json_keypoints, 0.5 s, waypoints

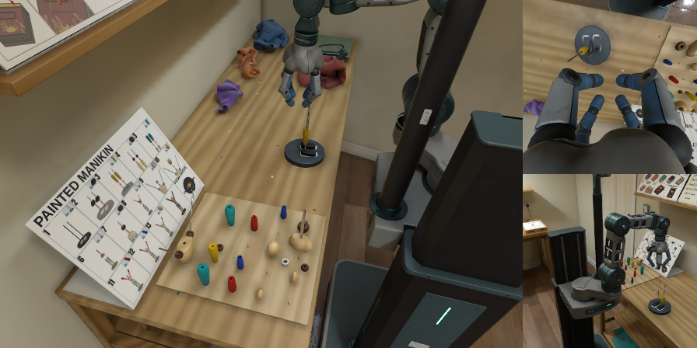R 172 439 264, 1 3 -100, -81 59 1, 37, tips 0 -28 157, 27 0 157, 0 28 158, -28 0 157. Base. Camera -670 307 758, 70 20 -68, 28 -96 0
{"arm": {"points": [170.5, 435.7, 384.4, 195.3, 422.4, 264.3, 149.0, 455.8, 264.6], "thumb": [0.0, -28.1, 157.3], "index": [27.5, 0.0, 157.1], "middle": [0.0, 28.0, 157.6], "ring": [-27.7, 0.0, 157.3]}, "base": [0.0, 0.0, 0.000]}

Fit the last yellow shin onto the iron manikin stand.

{"arm": {"points": [-27.9, 487.4, 383.2, -6.0, 470.6, 263.0, -49.1, 507.9, 263.5], "thumb": [0.0, -28.0, 157.3], "index": [28.4, 0.0, 157.3], "middle": [0.0, 28.6, 157.1], "ring": [-28.4, 0.0, 156.8]}}
